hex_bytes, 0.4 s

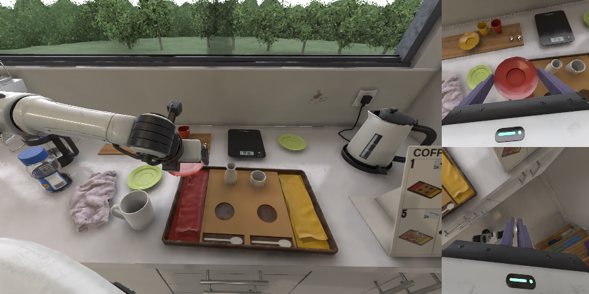R 383 377 13, 10 99 11, 72 0 -69, 10. L -111 370 389, 0 79 61, 100 1 -1, 121. Base. Head 26 39. Camera 526, 0 63 78, 100 0 0

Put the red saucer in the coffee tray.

800800800800800800EBF637AEB6E07AB7F884B19A800800800800800
